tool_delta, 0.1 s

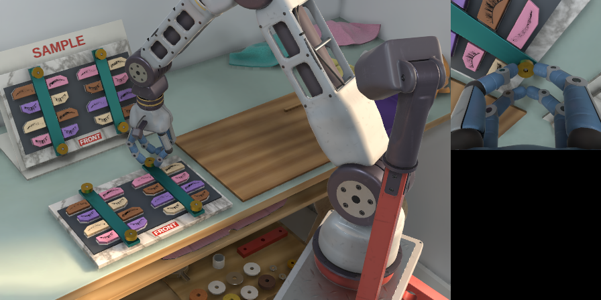R -119 1003 1349, 2 100 7, -96 0 27, 19, tips 19 -17 147, 18 18 146, -18 7 143, -18 -7 143. Base. Camera 1051, 3 59 81, 100 -5 0

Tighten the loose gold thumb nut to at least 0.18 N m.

R502491500504500560485t500509497i500485494m500498499r500502499 B500500500
